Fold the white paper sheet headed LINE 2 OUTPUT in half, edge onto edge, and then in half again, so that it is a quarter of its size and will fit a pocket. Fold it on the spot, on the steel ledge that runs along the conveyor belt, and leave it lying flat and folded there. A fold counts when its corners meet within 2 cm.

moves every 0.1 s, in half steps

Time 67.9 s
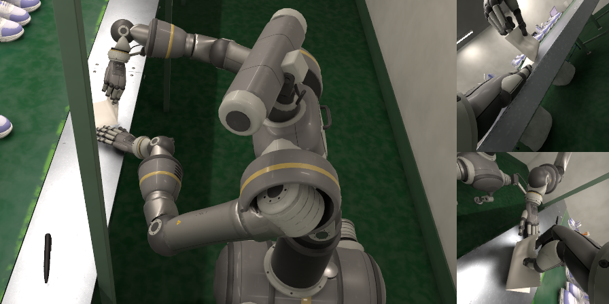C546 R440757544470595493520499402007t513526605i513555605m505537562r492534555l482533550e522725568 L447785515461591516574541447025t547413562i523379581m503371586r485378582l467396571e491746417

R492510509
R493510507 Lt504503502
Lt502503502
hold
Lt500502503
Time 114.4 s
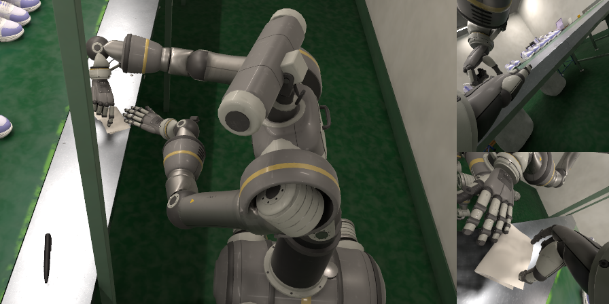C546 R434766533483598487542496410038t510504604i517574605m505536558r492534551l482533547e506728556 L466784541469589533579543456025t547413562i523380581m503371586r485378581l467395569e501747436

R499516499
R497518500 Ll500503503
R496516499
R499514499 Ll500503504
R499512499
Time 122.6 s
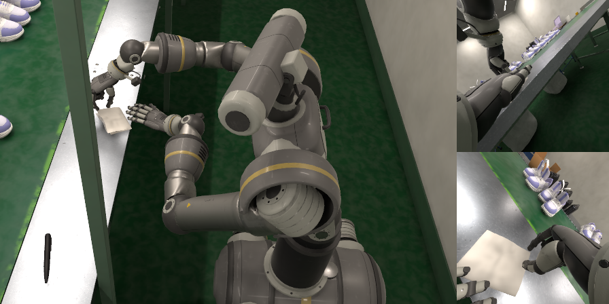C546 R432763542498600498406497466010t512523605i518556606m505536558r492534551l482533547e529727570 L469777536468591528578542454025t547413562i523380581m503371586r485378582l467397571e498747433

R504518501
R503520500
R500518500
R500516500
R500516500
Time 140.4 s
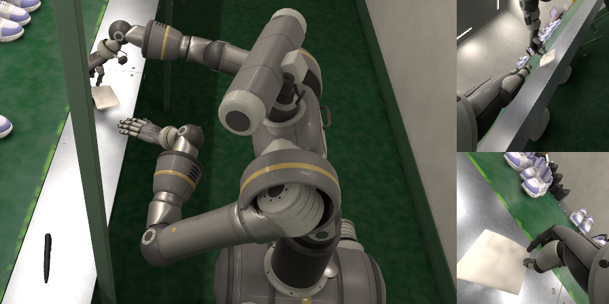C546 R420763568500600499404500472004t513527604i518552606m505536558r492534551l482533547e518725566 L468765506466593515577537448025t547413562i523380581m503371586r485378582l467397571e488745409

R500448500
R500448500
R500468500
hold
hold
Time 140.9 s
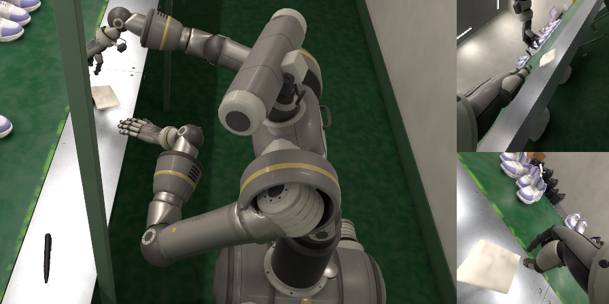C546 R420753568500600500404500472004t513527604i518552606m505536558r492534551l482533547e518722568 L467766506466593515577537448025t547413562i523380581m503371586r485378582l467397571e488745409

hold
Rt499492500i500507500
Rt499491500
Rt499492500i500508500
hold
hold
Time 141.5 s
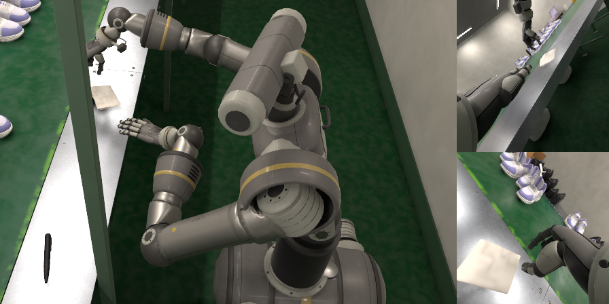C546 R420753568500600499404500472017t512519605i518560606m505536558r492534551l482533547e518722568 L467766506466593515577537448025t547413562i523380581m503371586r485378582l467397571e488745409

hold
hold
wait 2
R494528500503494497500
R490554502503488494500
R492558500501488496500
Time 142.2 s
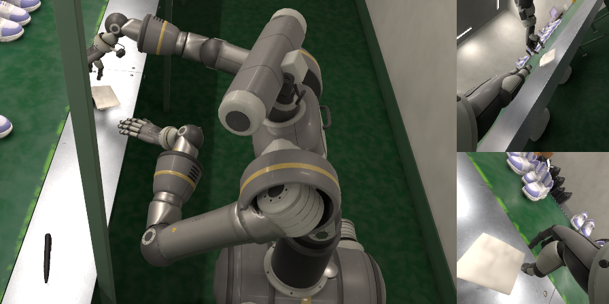C546 R419761569503600501406503466018t512518605i518561606m505536558r492534551l482533547e515723566 L467766506466593515577537448025t547413562i523380581m503371586r485378582l467397571e488745409

R494546500503492497500
R499534501501496499500
R500526500500498500500
R500522500
R500516500
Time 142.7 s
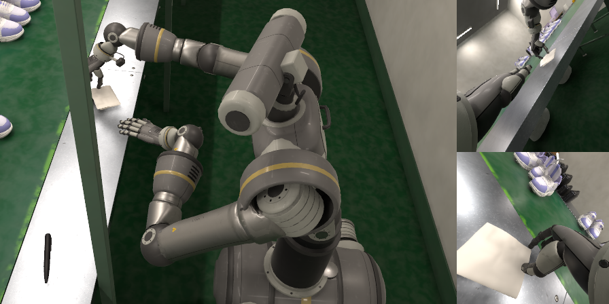C546 R418769569503600501407503463018t512518605i518561606m505536558r492534551l482533547e514726563 L467766506466593515577537448025t547413562i523380581m503371586r485378582l467397571e488745409

hold
hold
R500502500
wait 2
R500502500
R501506501i500500499
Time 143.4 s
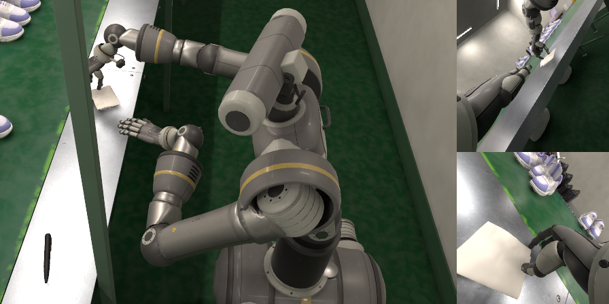C546 R418770569503600501407503464018t512518605i518561606m505536558r492534551l482533547e514727563 L467766506466593515577537448025t547413562i523380581m503371586r485378582l467397571e488745409

R501508501
hold
R500508500i500499500
Ri499498500
Ri499498501
Ri499497501
Rt501504500i500497501
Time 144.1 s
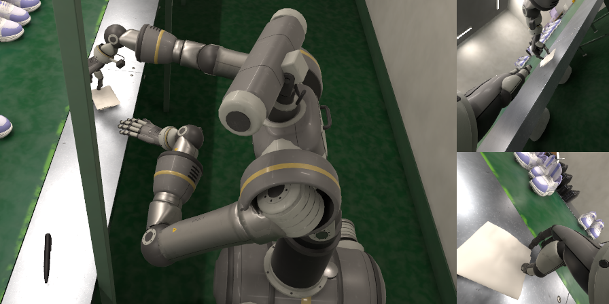C546 R418770568502600501407503464018t512518605i517560605m505536558r492534551l482533547e514727562 L468766506466593515577537448025t547413562i523380581m503371586r485378582l467397571e488745409

Ri501498501
Ri501500501
Ri501501500
Ri501502499
Ri500504499
Ri500505499
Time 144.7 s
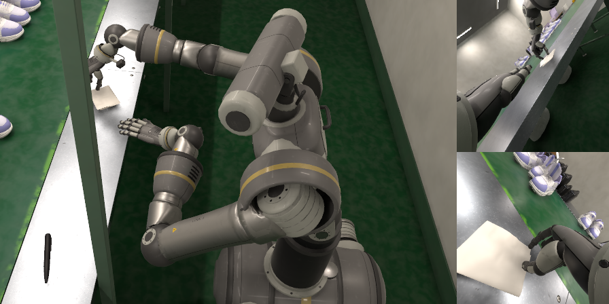C546 R418770569502600501407503464014t512522604i518561605m505536558r492534551l482533547e514727562 L468766506466593515577537448025t547413562i523380581m503371586r485378582l467397571e488745409

Ri499504499
hold
Ri499501501
Ri499496501
Ri500493501
hold
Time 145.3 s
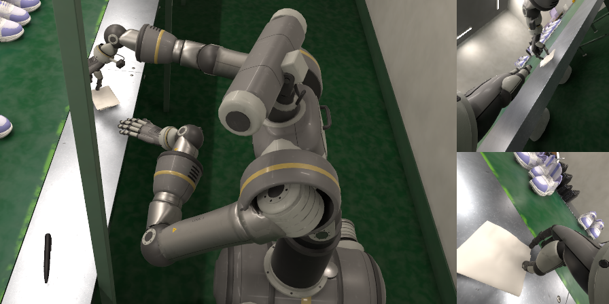C546 R418770569502600501407503464014t512522604i517561605m505536558r492534551l482533547e513727562 L468766506466593515577537448025t547413562i523380581m503371586r485378582l467397571e488745409

Rt500505500i501495501
hold
Rt500504500i501498500
Ri501500499
Ri501503499
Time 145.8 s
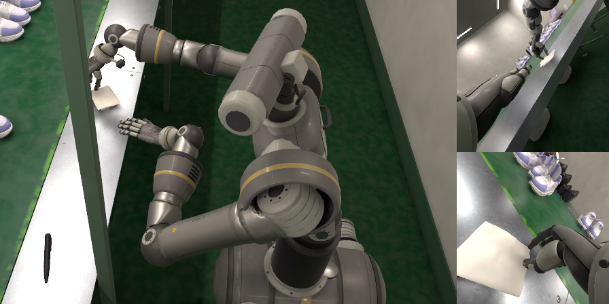C546 R418770569502600501407503464009t512526605i518560605m505536558r492534551l482533547e514727562 L468766506466593515577537448025t547413562i523380581m503371586r485378582l467397571e488745409

Ri501504499
R503508500i501504499
Ri500504499
Ri499503500
Ri498500501
Ri499498501
Ri499493501
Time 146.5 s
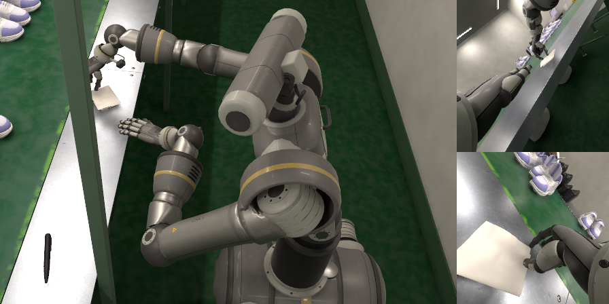C546 R418770569503600501407503464010t512527604i517563605m505536558r492534551l482533547e514727563 L468765506466593515577537448025t547413562i523380581m503371586r485378582l467397571e488745409

Ri500493501
Ri500493501
R501504501i501493500
R501500501i501495499
R501492501i501498499
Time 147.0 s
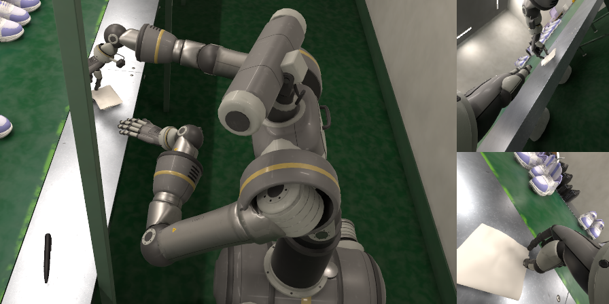C546 R418770569503600501407503464007t512527605i518555605m505536558r492534551l482533547e514727563 L467766506466593515577537448025t547413562i523380581m503371586r485378582l467397571e488745409

R500484500i500505499
R500478500499500504500
R500480500496500507500
R501488501 L500502500
hold
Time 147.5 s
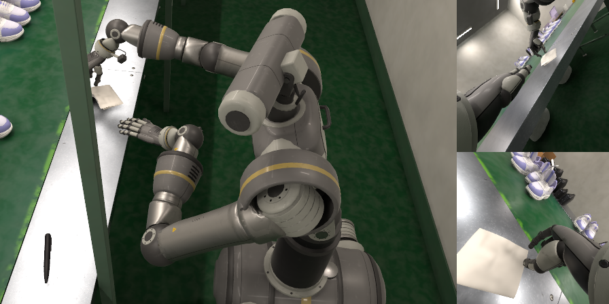C546 R418765569500600500407500464009t512527605i518561605m505536558r492534551l482533547e515726564 L467766506466593515577537448025t547413562i523380581m503371586r485378582l467397571e488745409

hold
hold
Rt499491500
hold
hold
Rt500497500
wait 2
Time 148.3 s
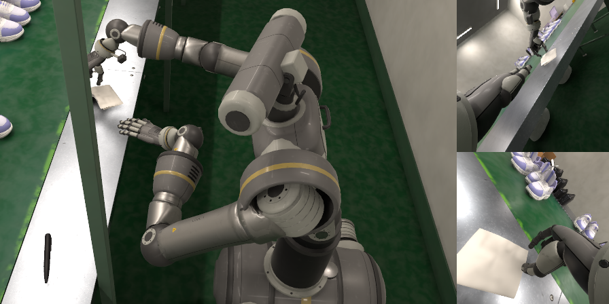C546 R418765569500600500407500464018t511518605i518561605m505536558r492534551l482533547e515726564 L467766506466593515577537448025t547413562i523380581m503371586r485378582l467397571e488745409

hold
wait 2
R501512499500492500500
R504522499500484500500
R504522499500488500500
R501516499
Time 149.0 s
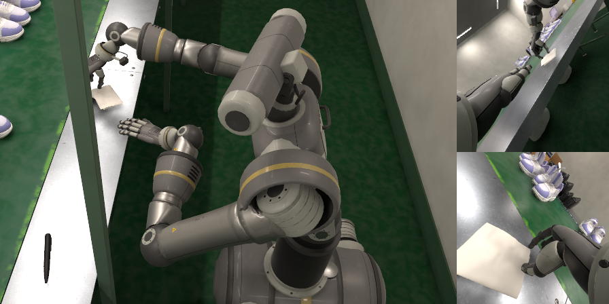C546 R419769568500600500410500456018t511518605i518561605m505536558r492534551l482533547e514727563 L467766506466593515577537448025t547413562i523380581m503371586r485378582l467397571e488745409

R500514500
R500510500
R500508500
R500510500
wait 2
R500510500501500496500
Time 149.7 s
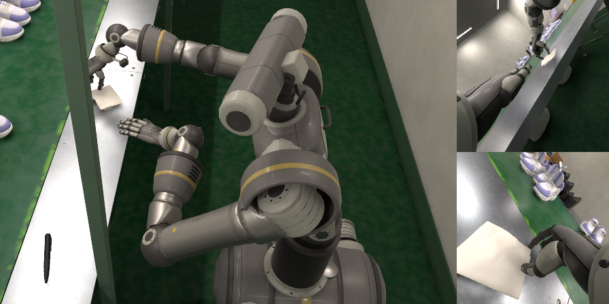C546 R419770568500600500410500457018t512518604i518561605m505536558r492534551l482533547e514727562 L468766506466593515577537448025t547413562i523380581m503371586r485378582l467397571e488745409

R500512500503500494500
hold
Ri499501501
hold
Ri499500501
Rt501506500i499501501
hold
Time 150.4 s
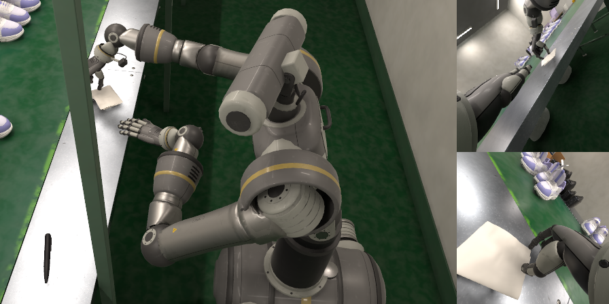C546 R419770568502600501410502456017t512518605i517560605m505536558r492534551l482533547e513727562 L468766506466593515577537448025t547413562i523380581m503371586r485378582l467397571e488745409

Ri500503501
Ri500504501
Ri500505501
Ri500506500
Ri500507500
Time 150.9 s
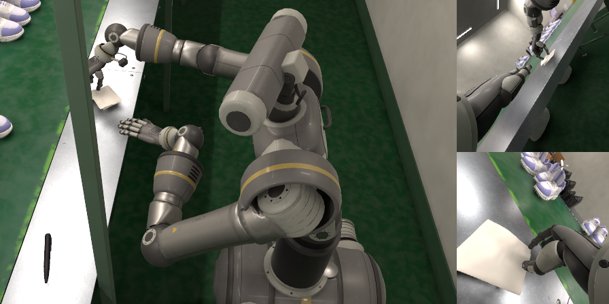C546 R419770568501600501410502456014t512522605i518561605m505536558r492534551l482533547e513727562 L468766506466593515577537448025t547413562i523380581m503371586r485378582l467397571e488745409

Ri500508499
hold
Ri501503500
Ri501497501
Ri501495501
hold
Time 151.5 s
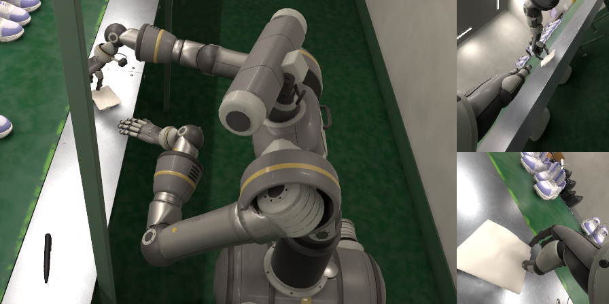C546 R419770568502600501410502457015t513523605i518566606m505536558r492534551l482533547e513727562 L468766506466593515577537448025t547413562i523380581m503371586r485378582l467397571e488745409

hold
R503510500i500497500
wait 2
Ri500495499
Ri499491499
Ri499488498
Ri499489498
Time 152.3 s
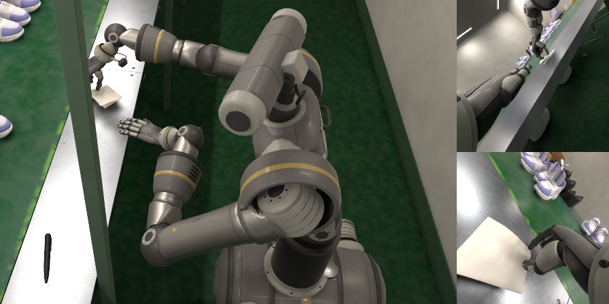C546 R419770568502600501410502457010t512524604i517556605m505536558r492534551l482533547e513727562 L468766506466593515577537448025t547413562i523380581m503371586r485378582l467397571e488745409

Ri499495499
Ri500504501
Ri501508501
Ri501507501
hold
hold
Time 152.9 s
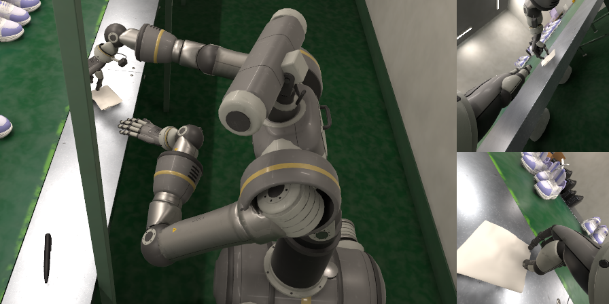C546 R419770569502600501410502457010t513525604i518558604m505536558r492534551l482533547e513727562 L468766506466593515577537448025t547413562i523380581m503371586r485378582l467397571e488745409

R499508499499504501500
R497508497499510501500
R493508496499518501500
R489508495500526500500
R484508493500532500500
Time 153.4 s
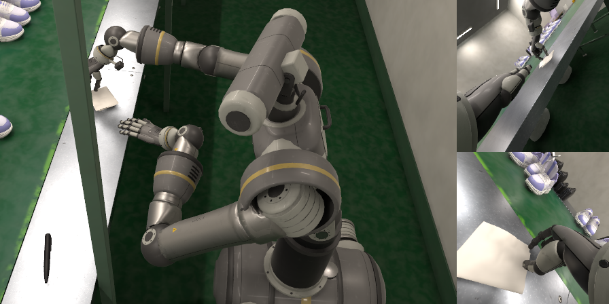C546 R417770568501600501404501472012t512524604i518560605m505536558r492534551l482533547e514728562 L468766506466593515577537448025t547413562i523380581m503371586r485378582l467397571e488745409

R483508492500536500500
R481508490500536500500
R481508490500536500500e494502494
R481508490500534500500
R484508493500530500500
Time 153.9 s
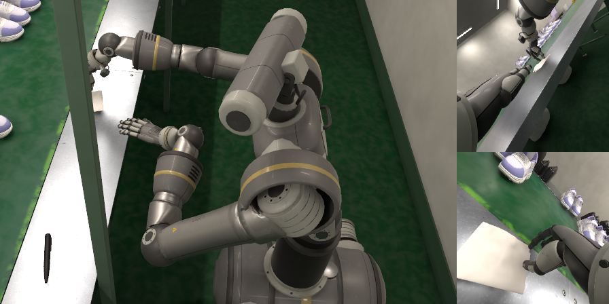C546 R412770566501600500400501504012t512524604i518560605m505536558r492534551l482533547e513728561 L468766506466593515577537448025t547413562i523380581m503371586r485378582l467397571e488745409

R489508495500522500500
R493508496500514500500
R497508497500508500500
hold
hold
Ri500504500
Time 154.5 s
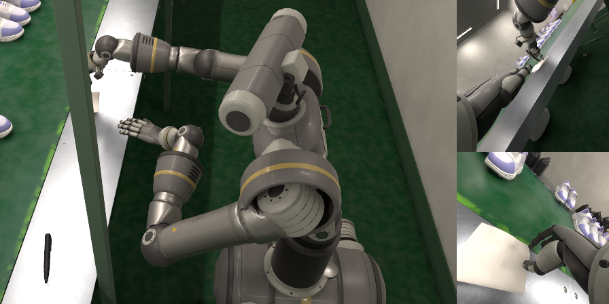C546 R410770565501600500401501514012t512524604i518560605m505536558r492534551l482533547e511729559 L468766506466593515577537448025t547413562i523380581m503371586r485378582l467397571e488745409

hold
hold
hold
hold
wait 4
R499508499500500494500
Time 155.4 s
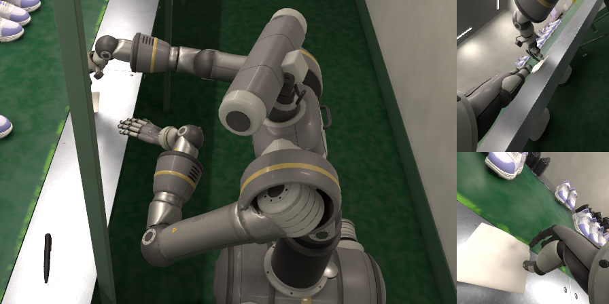C546 R410770565502600500401502514014t512523604i518564605m505536558r492534551l482533547e511729559 L468766506466593515577537448025t547413562i523380581m503371586r485378582l467397571e488745409

R499510499500500489500
R497510500500500486500
R497510500500500486500
R499510499501500487500
R499508499500500489500
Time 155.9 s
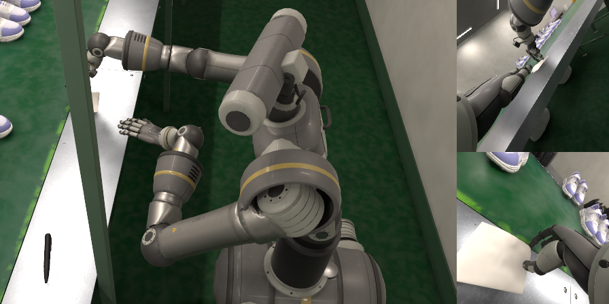C546 R410771565514599500402513513014t512523604i518564605m505536558r492534551l482533547e505727556 L468766506466593515577537448025t547413562i523380581m503371586r485378582l467397571e488745409

hold
hold
hold
Ri500498500
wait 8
Ri500503500
hold
hold
hold
Ri500503501
Ri500504501
Ri500505501
Ri500506501
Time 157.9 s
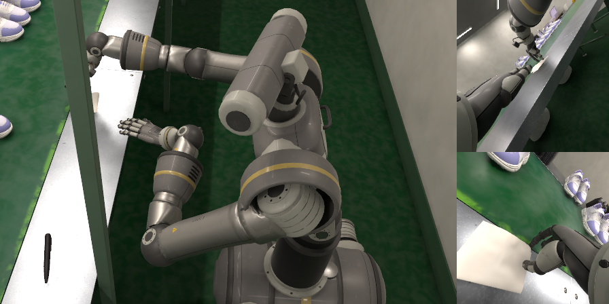C546 R410771565515599500402515513015t512524604i518565606m505536558r492534551l482533547e504726556 L468766506466593515577537448025t547413562i523380581m503371586r485378582l467397571e488745409

Ri500507500
Ri500508500
Ri500509499
Ri500509499
R501508501500500500500
R503506500500500508500i500505500
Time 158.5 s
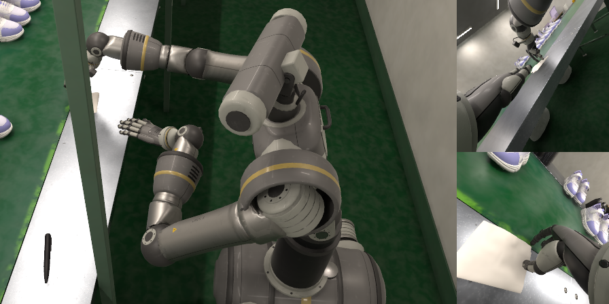C546 R410771565513599500402513513018t512524604i518573605m505536558r492534551l482533547e504727556 L468766506466593515577537448025t547413562i523380581m503371586r485378582l467397571e488745409

R504506501500500517500i501500501
R507504501500500523500i500494501
R507504501501500525500i500493500
R506506500499500521500
R504506501499500516500
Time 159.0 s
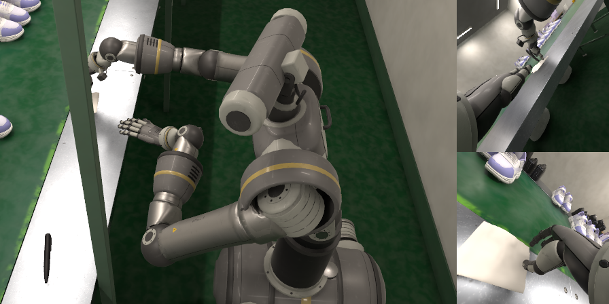C546 R411770565493600500401493513015t512524604i518567605m505536558r492534551l482533547e514730561 L468766506466593515577537448025t547413562i523380581m503371586r485378582l467397571e488745409

hold
R500508500500500503500
R500508500
hold
Ri500499500
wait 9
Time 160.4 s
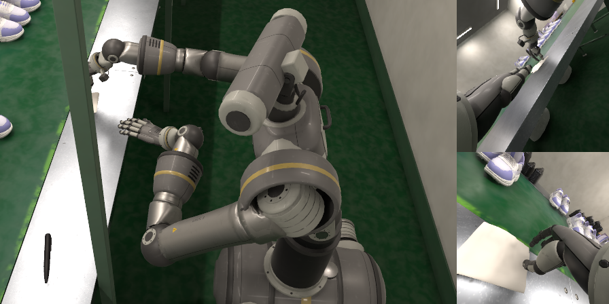C546 R411770565491600500401491513014t512524604i518566605m505536558r492534551l482533547e516731561 L468766506466593515577537448025t547413562i523380581m503371586r485378582l467397571e488745409

R500508500500496492500
R500510500501492484500
R497510500500494480500
R497512500500498477500
R496512499501500479500
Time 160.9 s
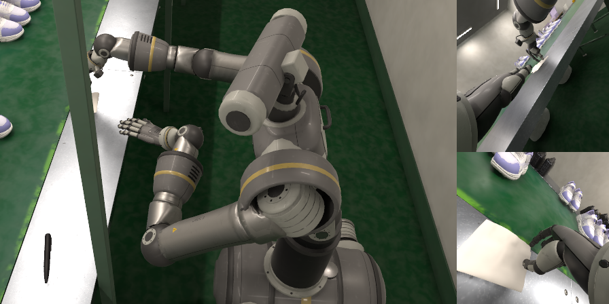C546 R411770565506600499401506509013t513525604i518566605m505536558r492534551l482533547e510728559 L468766506465593515577537448025t547413562i523380581m503371586r485378582l467397571e488745409

R497510500502500480500
R499510499501500484500
R499508499501500490500
R500508500501500493500
hold
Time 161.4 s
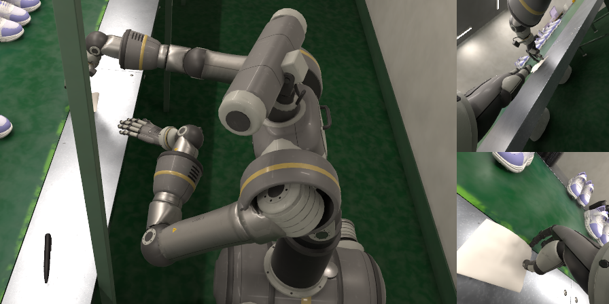C546 R410771565516599500402516509014t512524604i518565605m505536558r492534551l482533547e503726555 L468766506466593515577537448025t547413562i523380581m503371586r485378582l467397571e488745409

Ri500500501
hold
Ri500495501
Ri500492501
Ri501491500
